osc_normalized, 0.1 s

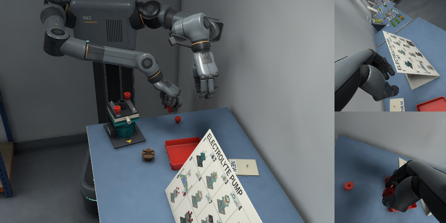R 424 299 148, -1 -1 -100, 34 94 -1, 19, tips 17 28 124, 25 64 125, 6 64 124, -13 41 58. L 656 396 367, -1 0 -100, -94 -34 1, 24, tips 17 -26 124, 25 -67 124, 6 -67 124, -13 -41 66. Base. Camera 1760 263 1066, -82 1 -58, 0 100 2

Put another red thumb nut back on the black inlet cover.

[0.013, -0.059, 0.095, 0.001, 0.001, 0.226, 0.92, 0.000, 0.000, 0.000, 0.000, 0.000, 0.000, 0.000, 0.000, 0.000, 0.000, 0.000, 0.000, 0.000, 0.000, 0.000, 0.000, 0.000, 0.000, 0.49, 0.000, 0.000, 0.000, 0.000, 0.000, 0.000, 0.000, 0.000, 0.000, 0.000, 0.000, 0.000, 0.000, 0.000, 0.000]
